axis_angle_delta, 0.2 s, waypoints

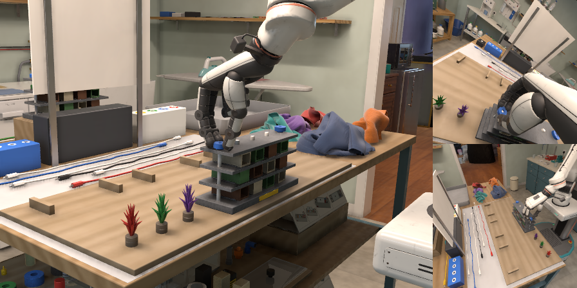R 519 177 1010, 5 -1 -100, 98 -17 5, 16, tips 19 47 176, 34 84 177, 8 85 177, -14 61 80, -31 59 72. Base. Camera -74 975 1233, 59 -78 -23, -79 -61 3

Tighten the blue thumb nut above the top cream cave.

position: 0.1 -0.1 0.0; rotation: -0.25 -0.25 -0.94 0.7; gripper: 0.1; thumb: 1.3 3.0 -1.1; index: -0.3 -1.3 -0.5; middle: 0.0 -1.3 -0.6; ring: 0.0 0.0 0.0; little: 0.1 0.0 0.1
base: 0.0 0.1 0.0
